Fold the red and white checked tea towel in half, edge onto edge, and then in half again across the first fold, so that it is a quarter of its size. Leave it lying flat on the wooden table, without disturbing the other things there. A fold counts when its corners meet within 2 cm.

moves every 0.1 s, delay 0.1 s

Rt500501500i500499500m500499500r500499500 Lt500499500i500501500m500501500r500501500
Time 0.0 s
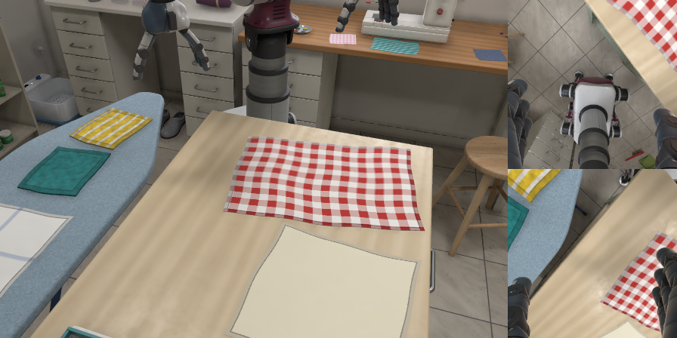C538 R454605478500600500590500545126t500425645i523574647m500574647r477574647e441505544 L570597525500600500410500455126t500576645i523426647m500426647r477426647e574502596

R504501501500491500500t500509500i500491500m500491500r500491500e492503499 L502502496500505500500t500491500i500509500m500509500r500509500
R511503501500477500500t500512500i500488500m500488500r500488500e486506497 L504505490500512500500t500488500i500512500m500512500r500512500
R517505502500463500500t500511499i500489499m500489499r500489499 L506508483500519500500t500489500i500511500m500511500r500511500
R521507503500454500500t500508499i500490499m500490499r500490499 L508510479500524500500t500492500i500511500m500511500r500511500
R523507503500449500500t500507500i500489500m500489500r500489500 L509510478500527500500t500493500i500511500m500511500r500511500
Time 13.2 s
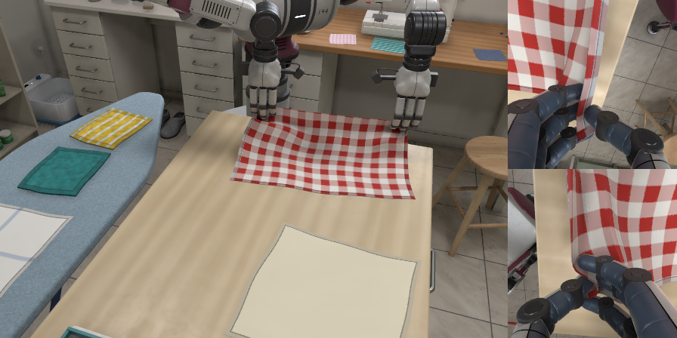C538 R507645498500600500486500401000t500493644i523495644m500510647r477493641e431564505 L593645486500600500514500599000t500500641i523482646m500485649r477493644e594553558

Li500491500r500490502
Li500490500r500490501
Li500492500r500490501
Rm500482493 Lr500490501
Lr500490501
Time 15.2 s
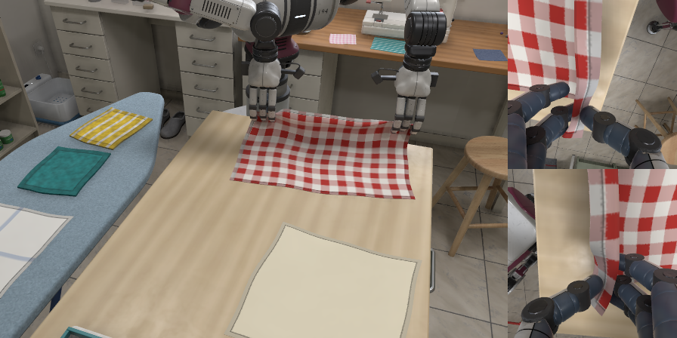C538 R507645498500600500487500401000t500502639i523524646m500514649r477524646e431564505 L593645485500600500514500599000t500496639i523468646m500484649r477467646e594554558

hold
hold
hold
hold
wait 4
R498500491 L499500492498500501500
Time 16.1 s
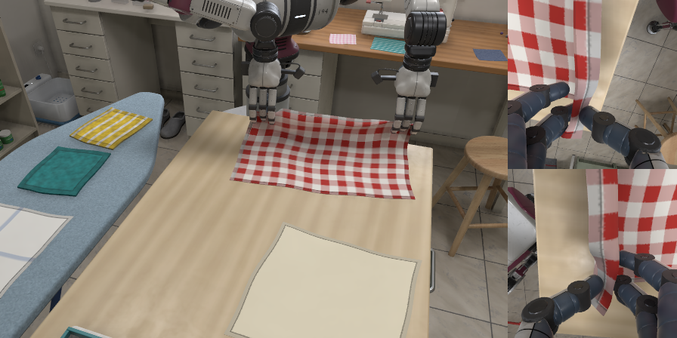C538 R507645498500600500487500401000t500502639i523532647m500514649r477533646e431564505 L593645485500600500514500599000t500496638i523468646m500484649r477467646e594554558

R496499481500501501500 L497499482495500501500
R495499472 L496499472492501501500
R494498467500501500500 L495498466490501501500
R493498464 L494499464490501502500
R492499463499501500500 L494499464490501502500
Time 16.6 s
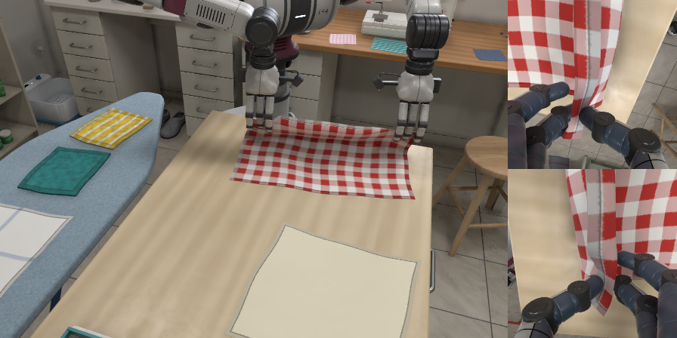C538 R504644483500600501485501401000t500502639i523532647m500514649r477533646e430566504 L591644471498599487515513598000t500496638i523468646m500484649r477467646e593560553

R493501463 L494501464490501501500
R493503464499501500500 L495503464491500501500
R493510468 L495511467493500501500
R495518472 L496519471495500501500
R497523480 L497523480
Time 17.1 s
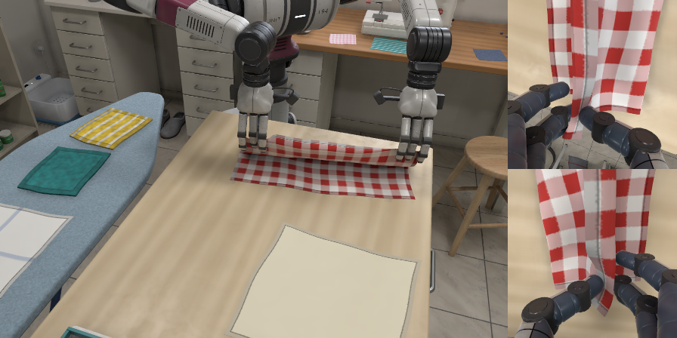C538 R501647467500600501484501401000t500502639i523532647m500514649r477533646e432569502 L588647455495597475515525596000t500495638i523468646m500484649r477467646e591571548

R498523487 L498522487498500500500
R498518494 L499518494
R499514498 L500515497
R500508500 L500508499
L500504500
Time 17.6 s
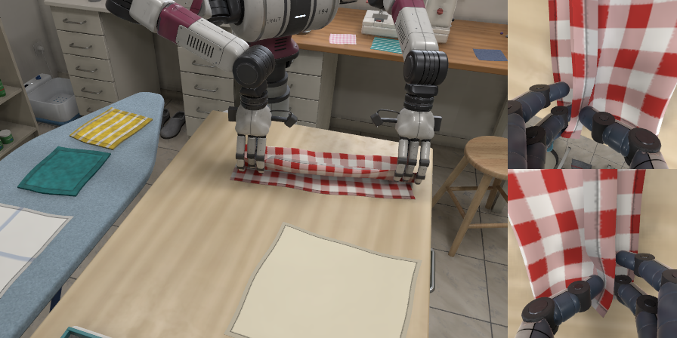C538 R500657462500600500484500401000t500503638i523532647m500514649r477533646e434574499 L587657450495596473515527595000t500495638i523468646m500484649r477467646e589584543

hold
hold
hold
R500501502t500472506i500492499m500511496r500491500 L500499502t500529507i500508500m500491497r500509500
R500501505t500452505i500500499m500519495r500499500 L501497505t500549506i500499500m500481496r500501500
R501500506t500439503i500510500m500530495r500510500 L501496505t500562503i500490500m500470495r500490500
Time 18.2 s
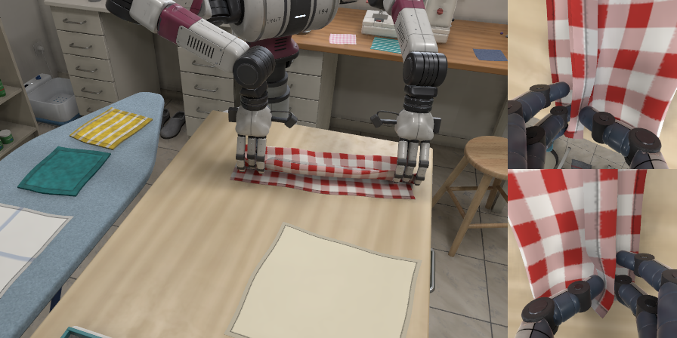C538 R500657463500600500484500401005t500494641i523529647m500517647r477529647e434574499 L587657450495596473515527595006t500505641i523471646m500481647r477471646e590582544

R501499504t500457500i500520500m500529499r500521500 L501495505t500543500i500480500m500474499r500480500
R501499502t500481500i500517500m500519501 L500496503t500520499m500483500r500483500
Rt500497501 L500496500t500504501i500490500m500492502
R500498498 L499495498t500499501m500497501
R499497497 L499494497
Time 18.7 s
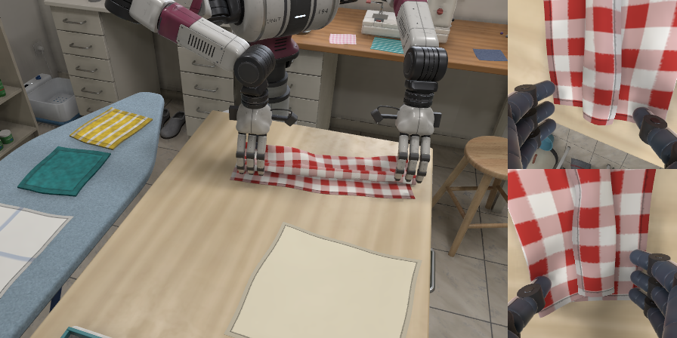C538 R501657464500600500484500401084t500447645i523548647m500549646r477549647e434573499 L588655452495596473515528595084t500552644i523452647m500451646r477452646e590579544

L499495498
R500499499
L500500499
hold
hold
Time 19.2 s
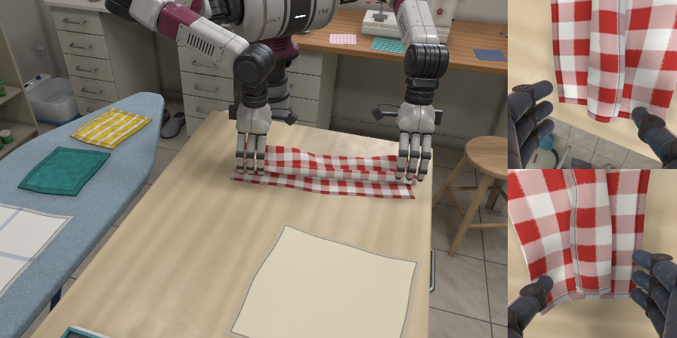C538 R501656463500600500484500401083t500449645i523549646m500550646r477549647e434573499 L587653451495596473515528595083t500551645i523451647m500450646r477451646e590580544

R499503499501500500500t500506500i500495500m500494501r500495500 L500502499
R499505499 L499504498
R500507498501501500500i500495500r500495500 L499507497
R500508497501500500500i500495500m500495500r500495500 L499507497
R499507498502500500500 L499505498
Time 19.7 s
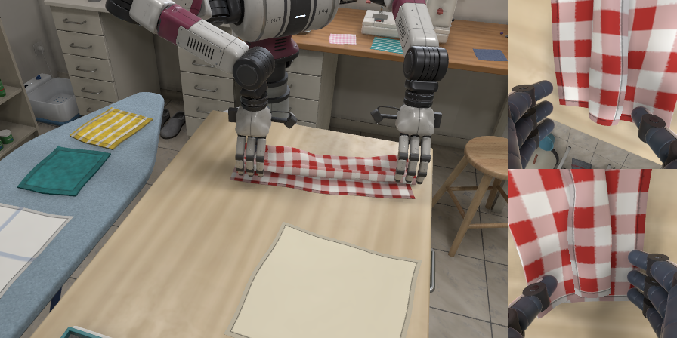C538 R500658463500600501483501401072t500454645i523544646m500544647r477544647e435574498 L587655450495596473515527595083t500551645i523451647m500450646r477451646e589583543

R499505499t500502500 L499503498
Rt500503500
Ri500498500m500498500r500498500
Rt500510500i500494500m500494500r500494500 L500501499
Rt500516498i500490499m500490499r500491499
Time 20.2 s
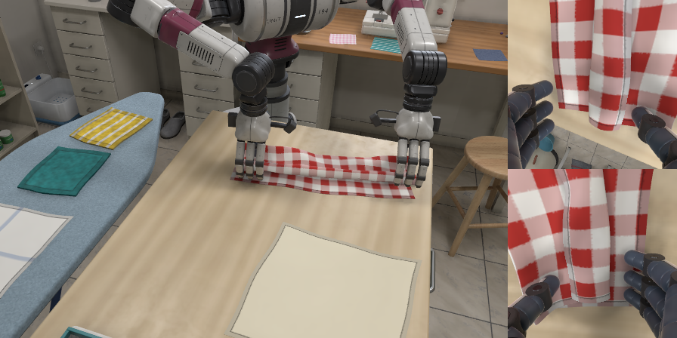C538 R500660462500600503484503401067t500456645i523541646m500541647r477541647e435575498 L587656449495596473515527595083t500551645i523451647m500450646r477451646e588584543

Rt500512498i500492499m500492499
Rt500506499i500494500m500494500r500494500 Lt500499500
R500501500t500490501i500508501m500508501r500507501
R500502500
R500500500m500509500 L500500500
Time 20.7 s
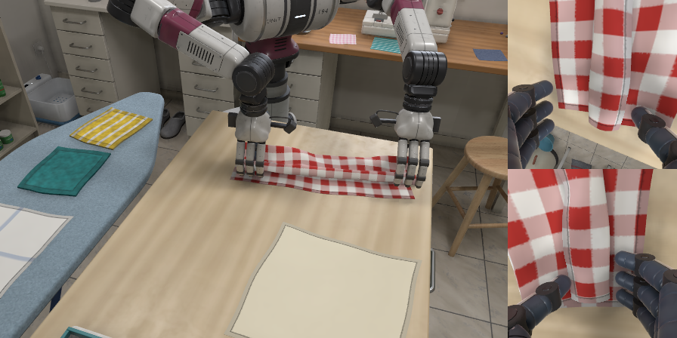C538 R500660463500600503484503401053t500464645i523535646m500535647r477535647e435575498 L587657449495596473515527595082t500551645i523451647m500450646r477451646e588585543

Ri500506500m500506500r500505500
Rm500505500
Ri500504500 Lt500500501
hold
Rr500499500
R500501500i500501500m500501500r500499500 L500501499
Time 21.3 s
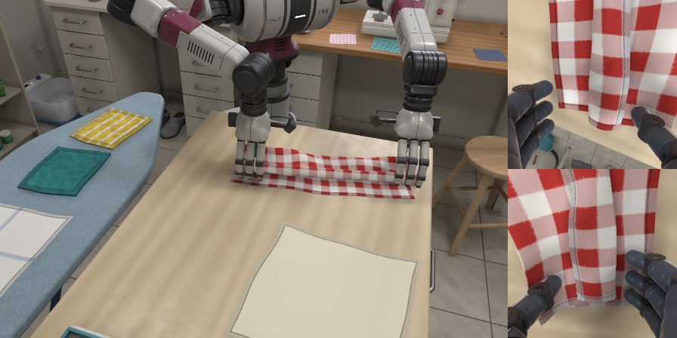C538 R500660463500600503484503401067t500458645i523543647m500543647r477542647e435575498 L587656449495596473515527595082t500551645i523451647m500450646r477451646e588584543

R500502500
R500503499m500500499 L500502499
Ri500500501m500499500
Ri500500501 Lt500500499
R500503500
hold
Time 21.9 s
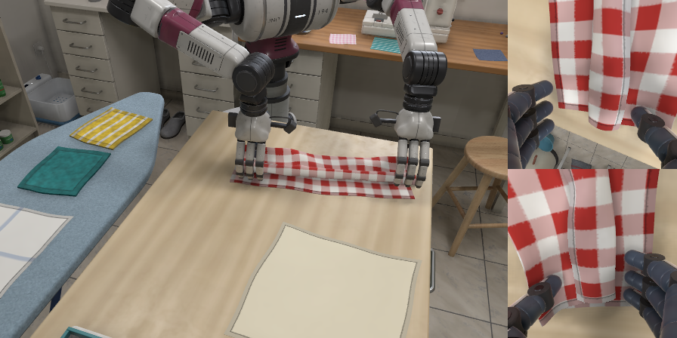C538 R500660462500600502483502401066t500458645i523542647m500542646r477541647e435575498 L587657449495596473515527595083t500551645i523451647m500450646r477451646e588585543

Ri500501500
Ri500500499m500499500
Ri500499500
hold
R500503502t500492500i500508500m500507500r500509500
R501503505500500500500t500490500i500512500m500511500r500512500 Lt500501501
R501503506i500512500m500511500r500513500
R500503504i500510500m500509500r500510500
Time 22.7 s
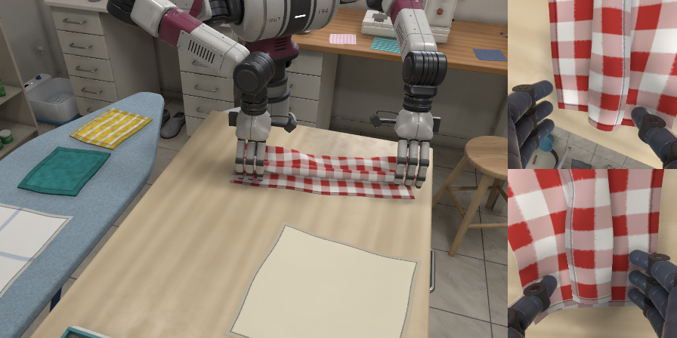C538 R500660464500600501483501401079t500452645i523548646m500548646r477548647e435575498 L587657449495596473515527595083t500551645i523451647m500450646r477451646e588585543

R500503502
hold
Rm500501500r500502500
Ri500501500r500501500
Rm500499500r500499500
Rt500504500i500499500
Rt500511500i500494501m500494501r500495501
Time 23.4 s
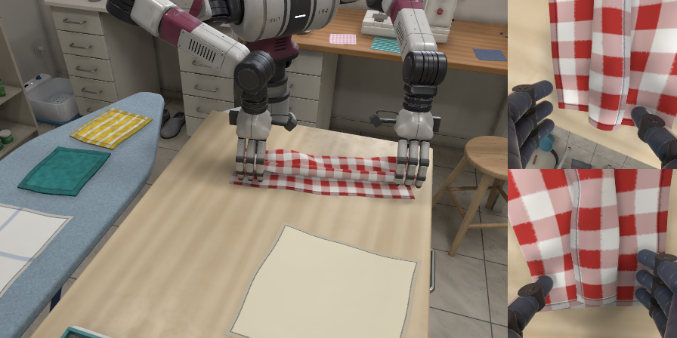C538 R501660465500600501483501401088t500449645i523554646m500554646r477554646e434575498 L587656449495596473515527595083t500551645i523451647m500450646r477451646e588585543

Rt500519499i500490501m500490501r500491501
Rt500520498i500489501m500489501r500489501 L500502499500500500500e507503500
Rt500513498 Lt500500499e511505501
R500503501t500504500i500495500m500495500r500495500 Le512506501
Rt500504500i500490499m500490499r500490499 Le511506501
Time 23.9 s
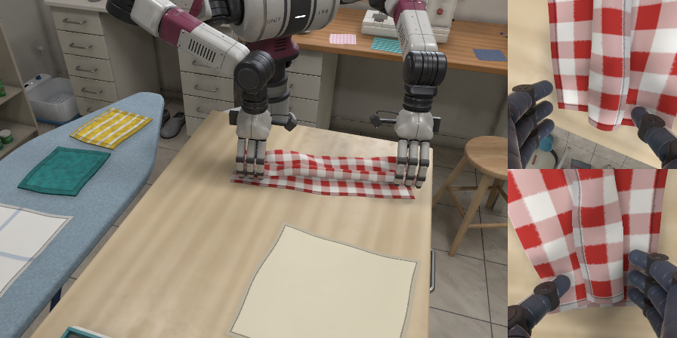C538 R501660464500600500483500401059t500468644i523545647m500545647r477546647e434575498 L587657449495596474515527595083t500551645i523451647m500450646r477451646e591587543

Rt500501500m500492499r500492499 Lt500501500e511507501
R500502501501500500500 L500501500e511506501
R500495499497499501500i500495500m500495500r500495500 L498498500e508503502
R499489497493499501500 L497496499499500500500
R499487493490500501500 L496495498498500500500
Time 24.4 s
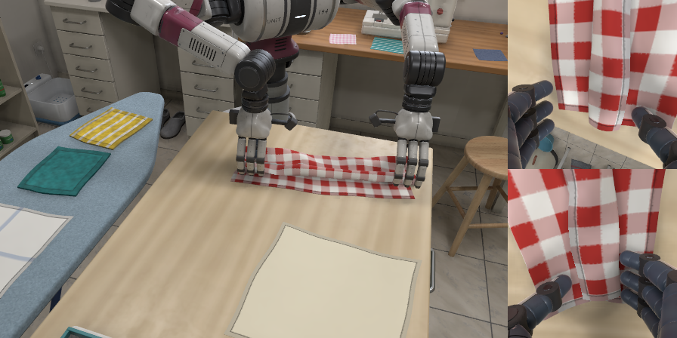C538 R501659464499600497484497401050t500469644i523536646m500537646r477537646e434574499 L586656449495596473515527595083t500551645i523451647m500450646r477451646e595589543

R498491489489500502500t500487501i500506500m500506500r500505500 L495497496497500500500
R500501500501500500500t500479501i500515500m500515500r500514500 L500500500500500500500t500499500
hold
R500502504503500499500 L502501501
hold
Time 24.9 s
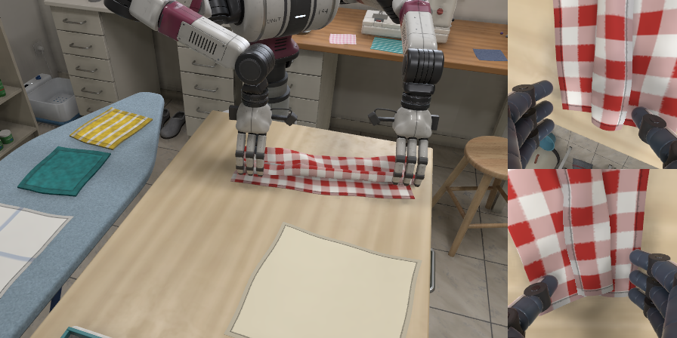C538 R500657463499600492484492402081t500451645i523549646m500549646r477549647e433572500 L585655449495596472515528595083t500551645i523451647m500450646r477451646e595588543

R500500500
Rt500499500m500500501 Lt500501500i500498500m500499500r500498500
R504494499t500499500i500501500m500501500r500501500 L501499500
R509483500501500500500 L502495501
R520482496502500500500r500501500 L503492501m500499500
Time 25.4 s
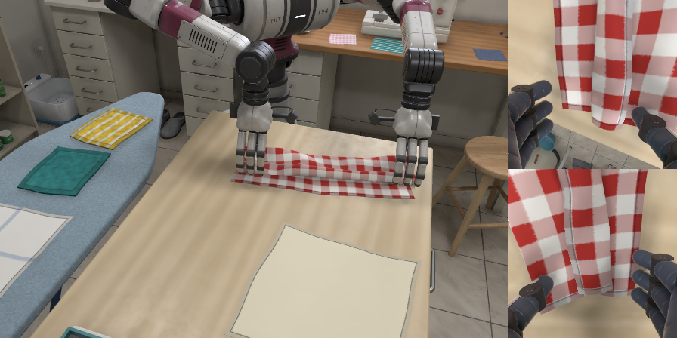C538 R501655463499600492484492402084t500449645i523550646m500550647r477550646e433572500 L586655449495596472515528595084t500551645i523450647m500450647r477450646e595588544

R532489491504500500500t500499500 L503492501
R539497488505500500500 L505493500
R541500487505500499500 L507494499
R538503489504500499500 L508494499
R533506491503500499500 L507497499
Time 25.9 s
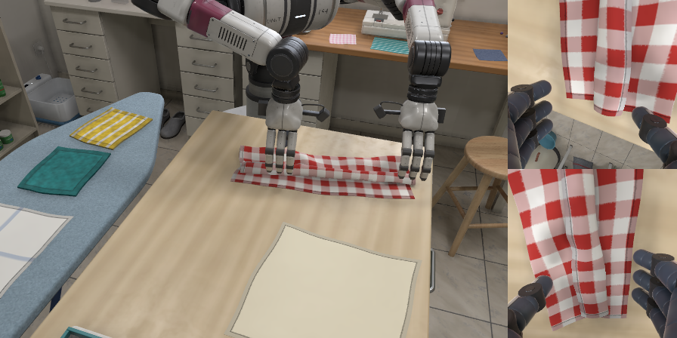C538 R521651457499600501484501401085t500448645i523550646m500551646r477550646e454571494 L589650449495596472515528595085t500552645i523449647m500449647r477449646e596586544

R526509492 L506499499
R520509494 L505499500
R512507497 L504499500
R505503499
hold
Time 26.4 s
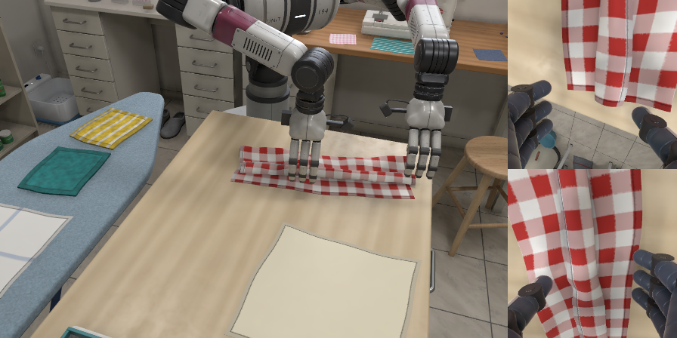C538 R530654455500600502484502401085t500448645i523550646m500551646r477550646e463574492 L591650449495596472515528595085t500552645i523449647m500449647r477449646e597587544

hold
R504504500499500500500t500502500i500498500m500498500r500498500 L500500500
R508508500t500505500i500494500m500495500r500495500
R506512500499500500500m500495500r500495500
R502512499m500495500r500495500
R500510500t500502500i500498500
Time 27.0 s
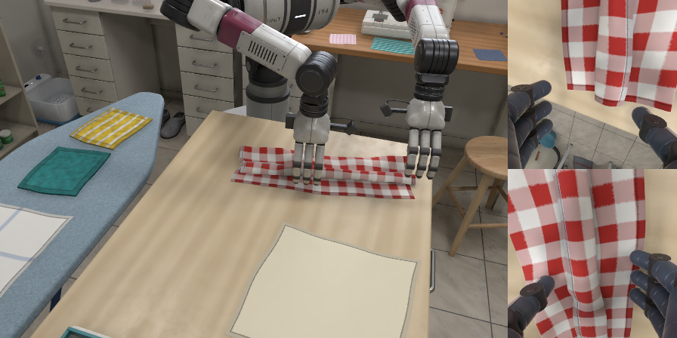C538 R532657455500600501484501401078t500451645i523546646m500547646r477547646e465575491 L591650449495596472515528595085t500552645i523449647m500449647r477449646e597587544

R500507500t500502500
Rt500498500
Rt500504500i500496500m500496500r500496500
Rt500511499i500492500m500493500r500493500
Rt500516499i500491500m500491500r500491500
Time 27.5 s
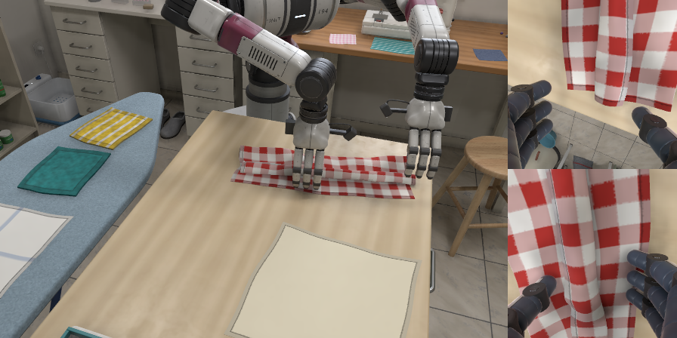C538 R532660455500600500484500401071t500454645i523542646m500543646r477542646e466576491 L591650449495596472515528595085t500552645i523449647m500449647r477449646e597587544

Rt500512499i500492500m500492500r500492500
Rt500506500i500494500m500494500r500493500
R500501500i500494500m500494500r500494500
R500502500i500495500
Rm500496500r500496500
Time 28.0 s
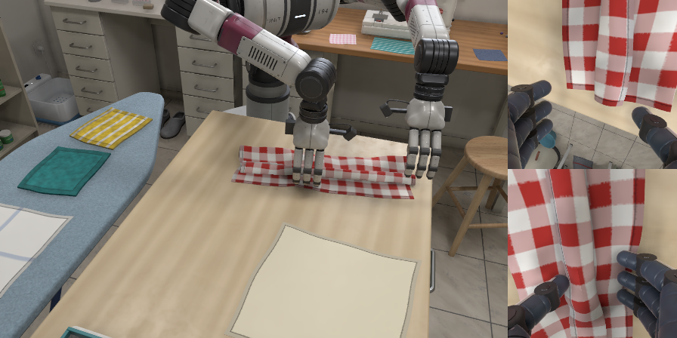C538 R532660455500600500484500401048t500466644i523532646m500533646r477532646e466576491 L591650449495596472515528595085t500552645i523449647m500449647r477449646e597587544

Ri500497500
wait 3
R501502504t500498500i500501500m500501500r500501500
R501503508t500490501i500510501m500510501r500510501
R501503509t500480501i500522501m500521501r500522501
R501503507t500477500i500524500m500524500r500524500
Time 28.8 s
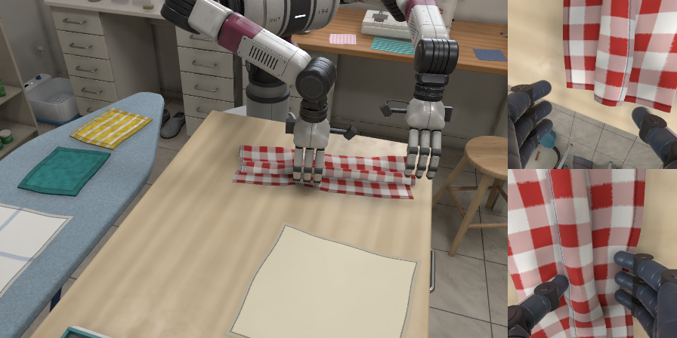C538 R532660457500600500484500401056t500462645i523535647m500536647r477535647e465575491 L591650449495596472515528595085t500552645i523449647m500449647r477449646e597587544

R500503503t500480499i500522499m500521499r500522499
Ri500516498m500516498r500516498
Rt500491499i500511498m500511498r500512498
Rt500494499i500507498
Ri500504499r500504499
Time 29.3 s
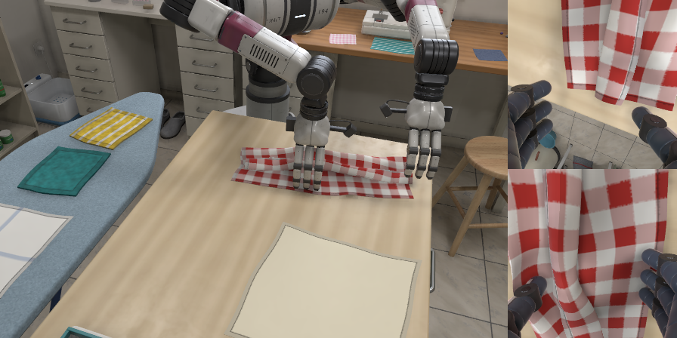C538 R532660458500600500484500401103t500441645i523561646m500562646r477562646e465575491 L591650449495596472515528595085t500552645i523449647m500449647r477449646e597587544

Rt500497499i500501500m500501500r500498500
Rt500501500i500498501m500499501r500498501
Rt500505501i500495501m500497501r500496501
R500498500m500496501
R500493500t500501501i500497501r500497501
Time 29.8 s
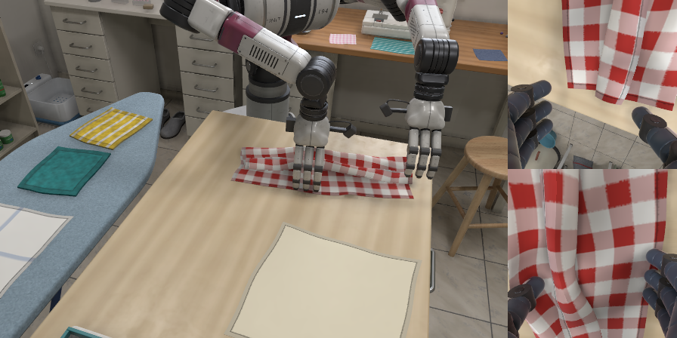C538 R532660458500600500484500401103t500441645i523561646m500562646r477562646e465575491 L591650449495596472515528595085t500552645i523449647m500449647r477449646e597587544

R500487500499501500500t500498500m500498500
R500484500497501500500t500497500
R500489501497500500500
R500496500
hold
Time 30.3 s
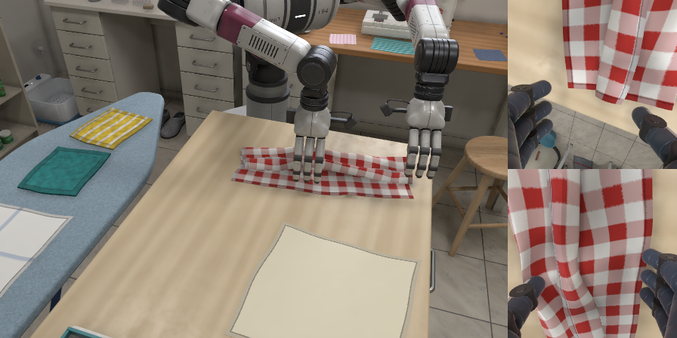C538 R532655458500600497483497401101t500440645i523559647m500559646r477559647e464572492 L591650449495596472515528595085t500552645i523449647m500449647r477449646e597587544

hold
hold
R497501501500508500500
R493502502501515500500
R491504503502518500500
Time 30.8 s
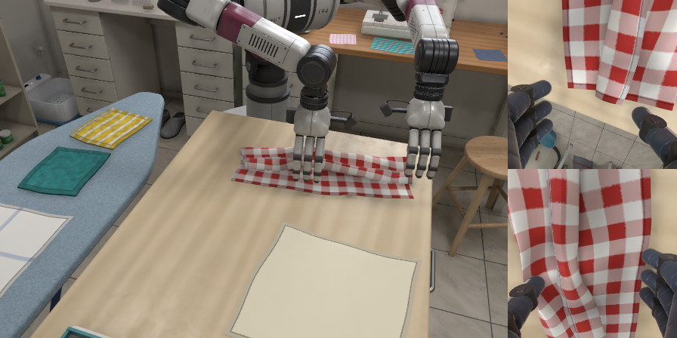C538 R532655458500600497476497403102t500439645i523559647m500559646r477559647e463572492 L591650449495596472515528595085t500552645i523449647m500449647r477449646e597587544

R492505503502517500500
R493507502501515500500
R495509501501512500500
R497509501501507500500
R499508500
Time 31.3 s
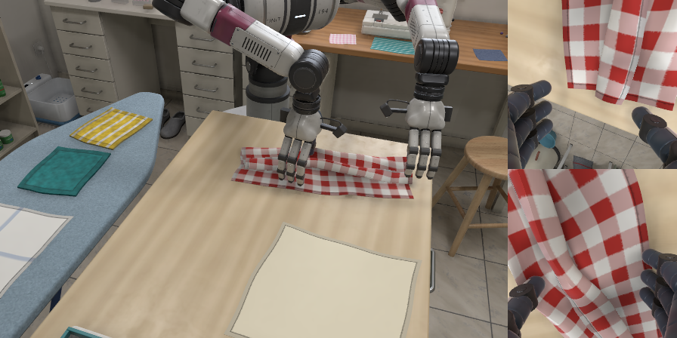C538 R528658459500600500453500412102t500439645i523559647m500559646r477559647e461572492 L591650449495596472515528595085t500552645i523449647m500449647r477449646e597587544

R500505500
hold
hold
Rt500508500
Rt500519502
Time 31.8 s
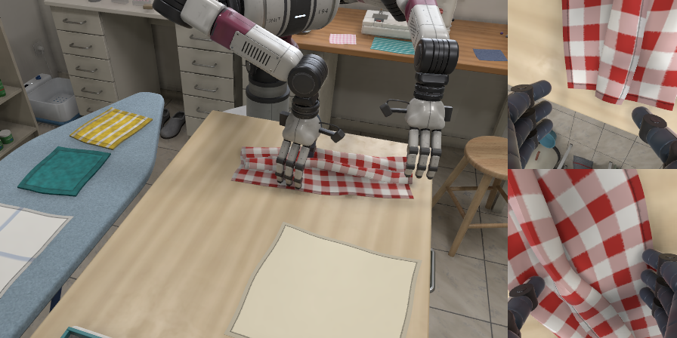C538 R528660459500600500451500413100t500441645i523559647m500559646r477559647e462573492 L591650449495596472515528595085t500552645i523449647m500449647r477449646e597587544

Rt500518502
Rt500516500
Rt500512499
Rt500509499
Rt500508498
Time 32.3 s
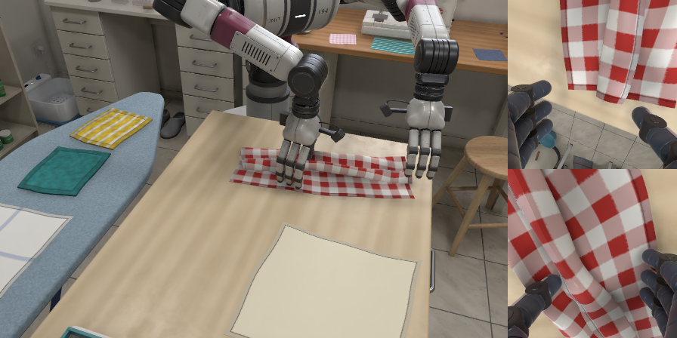C538 R528660459500600501451500413082t500460646i523559647m500559646r477559647e462573492 L591650449495596472515528595085t500552645i523449647m500449647r477449646e597587544

hold
Rt500503499
hold
hold
R500498499495500502500 L490503501
R500495499491500504500 L480506503
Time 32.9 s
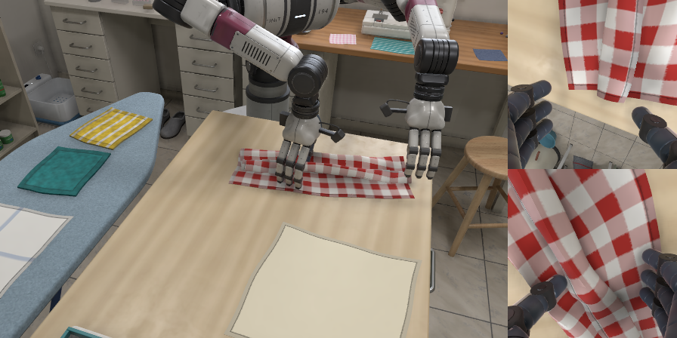C538 R528660459499600500451499413077t500464644i523559647m500559646r477559647e462572492 L591650449495596472515528595085t500552645i523449647m500449647r477449646e597586544

R499493499489500506500 L477509503
R499494497489500506500 L479511500
R500502500503500498500 L506498500
L514492500
R500502501504500498500
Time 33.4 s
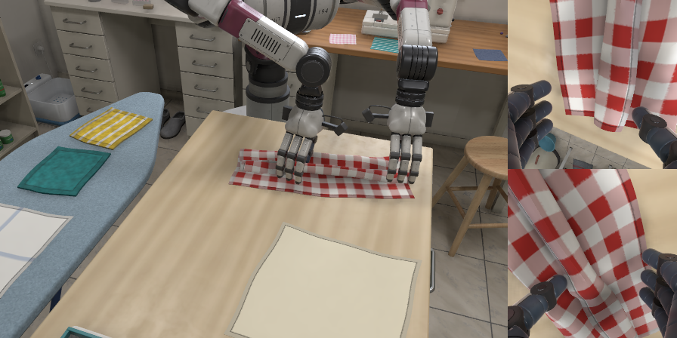C538 R528658459494599489451488413077t500464644i523559647m500559646r477559647e464569493 L584653450496596472515528595085t500552645i523449647m500449647r477449646e595586544

hold
R500500500 L500500500
R500500499499500501500 L498503500
R499498498495500503500 L490507500
R499496497491500505500 L484510499499500500500
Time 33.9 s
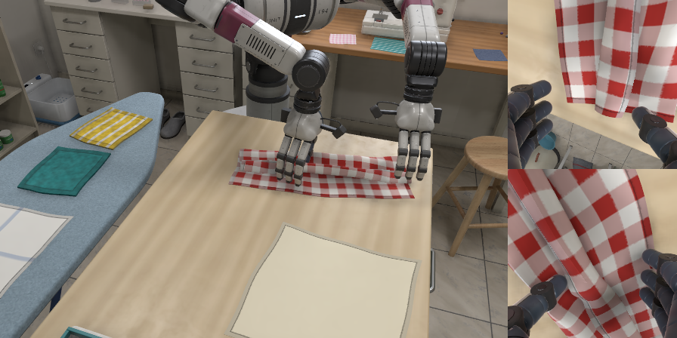C538 R528659459495599491451490413077t500464644i523559647m500559646r477559647e464569493 L585652449495596472515528595085t500552645i523449647m500449647r477449646e595585544

R498495495490500505500 L486509496
R496496493492500505500 L493507491498500500500
R494498490493500504500 L496503487496500500500
R493498487494500503500 L497499484493500501500
R492498486495500503500 L497497484492500501500
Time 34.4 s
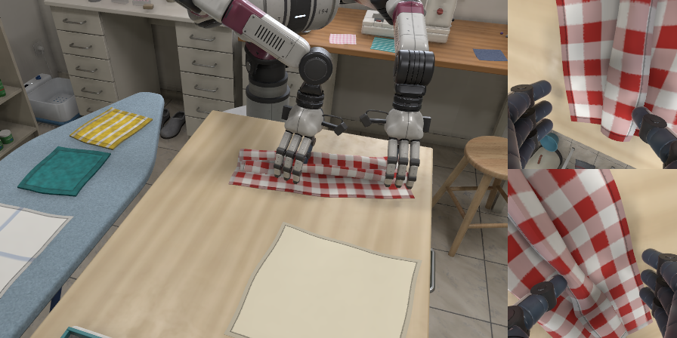C538 R525657455487596476453473416077t500464644i523559647m500559646r477559647e467565495 L580655445495595468515532593085t500552645i523449647m500449647r477449646e591590542

R491499485 L497497483491500502500
R491500483 L497496483490500502500
R490501483 L498496484490500501500
R490500483 L498496484491500501500
R491499484 L497497484491500501500
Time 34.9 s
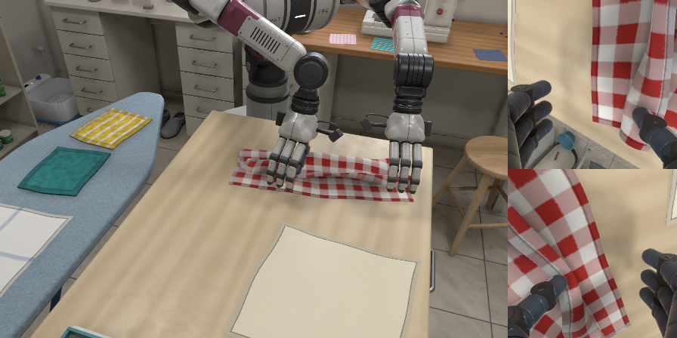C538 R521656446485595474453470417077t500464644i523559647m500559646r477559647e465567494 L579653437493588453514547587085t500552645i523449647m500449647r477449646e590591542

R491498483 L497497484491500502500
R491497484 L498495486492500502500
R491496485 L498493487492500501500
R493495487 L498492489493500501500
R496496492 L500495494
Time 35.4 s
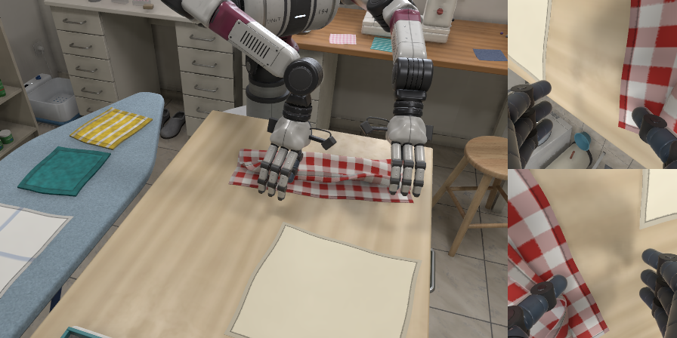C538 R516655439485595474453470417077t500464644i523559647m500559646r477559647e463568494 L578651429491581442513559580085t500552645i523449647m500449647r477449646e590593542

R499499498 L501498498
hold
hold
hold
Le504503500
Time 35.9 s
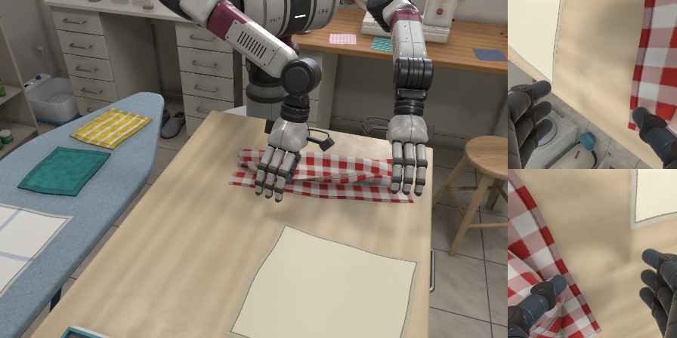C538 R515654437485595473453469417077t500464644i523559647m500559646r477559647e463569493 L577649428490579439512561578085t500552645i523449647m500449647r477449646e590593542

hold
R500500500 L500501500e506509500
Le506511501
Le506511501
Le505510500
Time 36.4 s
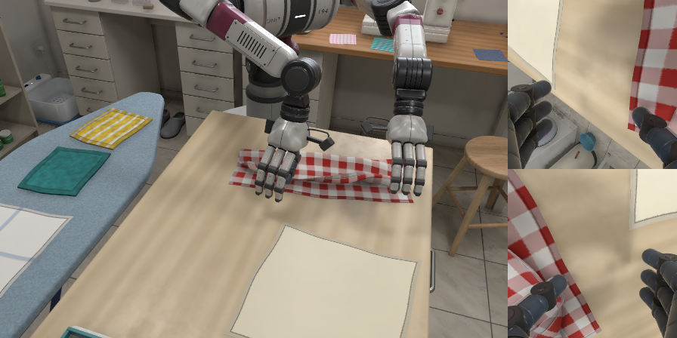C538 R515654437485595473453469417077t500464644i523559647m500559646r477559647e463569493 L577649428490579440512561578085t500552645i523449647m500449647r477449646e592596542

Le504511500
Le502511500
Le501511500
R499493501 L499493501
R497482502499500500500 L497482503501499499500
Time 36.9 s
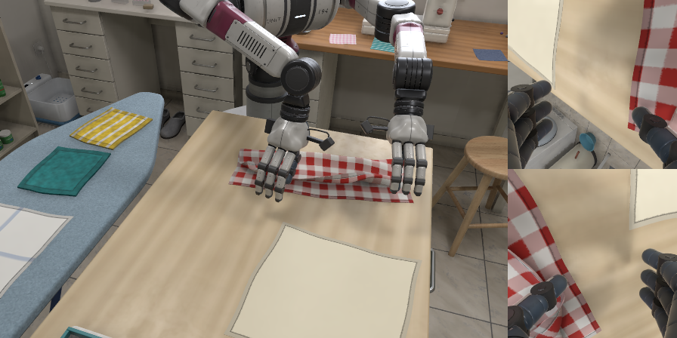C538 R515654437485595473453469417077t500464644i523559647m500559646r477559647e463569493 L577649428490579440512561578085t500552645i523449647m500449647r477449646e594602542

R492475510 L490477511504497499500
R485477523 L480482524507492500500
R480486533 L474492531509488500500e510482504
R478494538 L473500534510487500500e504486501
R479503536 L474508530511488500500e495492500
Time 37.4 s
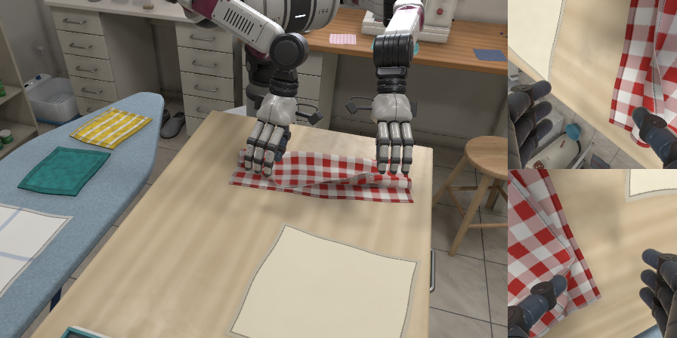C538 R507644449485595472454468417077t500464644i523559647m500559646r477559647e450560500 L568642440499586448500552586085t500552645i523449647m500449647r477449646e598593544

R481511530 L478516524510490500500e490498498
R485519520 L483523515508493500500e487507496
R490525510 L489525506505497500500
R494523502 L495522499
R495516496 L500515493500500500500
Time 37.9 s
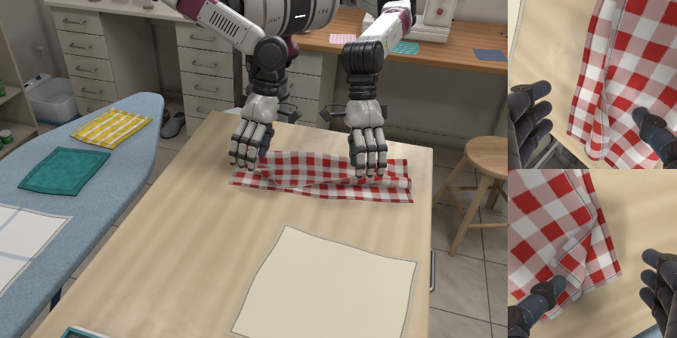C538 R501654458485595472453469417077t500464644i523559647m500559646r477559647e444562501 L560652447504591459491542590085t500552645i523449647m500449647r477449646e593595542

R494508490 L504507488498500500500
R492503487 L506502485
R492501485 L510500483497500500500
R492500485 L512499483496500499500
R492500485 L516499485495500499500
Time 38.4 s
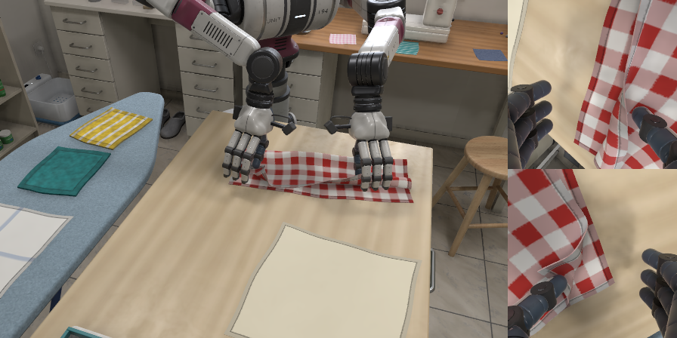C538 R497656452485595473453469417077t500464644i523559647m500559646r477559647e442565500 L564654439505589455491545589085t500552645i523449647m500449647r477449646e586599541

R492500486 L517498486494500499500
R493500487 L518498487493500499500
R493501488 L518498487493500499500
R494501489 L518498488494500500500
R494501490 L518498489494500500500
